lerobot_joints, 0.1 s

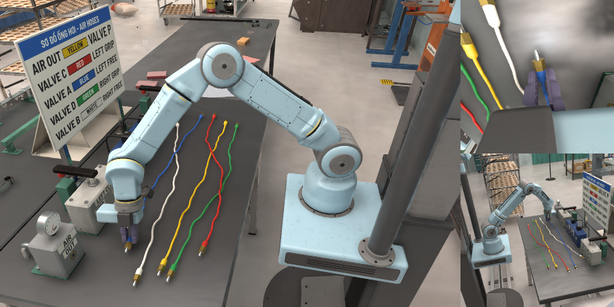R joints -11 47 22 93 -14 43 -81, 557 290 27, -3 26 -97, 99 13 0, 13. Torso joints 505. Base. Camera 199 798 692, 16 -80 -58, -98 -20 0
{"j1.pos": -11.2, "j2.pos": 46.6, "j3.pos": 22.2, "j4.pos": 93.4, "j5.pos": -14.1, "j6.pos": 43.1, "j7.pos": -80.5, "grip.pos": 17, "t1.pos": 504.8, "forward.pos": 0.0, "left.pos": 0.0, "turn_left.pos": 0.0}

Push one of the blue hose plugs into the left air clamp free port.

{"j1.pos": -11.9, "j2.pos": 43.6, "j3.pos": 20.3, "j4.pos": 94.8, "j5.pos": -11.8, "j6.pos": 42.5, "j7.pos": -74.6, "grip.pos": 1, "t1.pos": 504.9, "forward.pos": 0.0, "left.pos": 0.1, "turn_left.pos": 0.0}
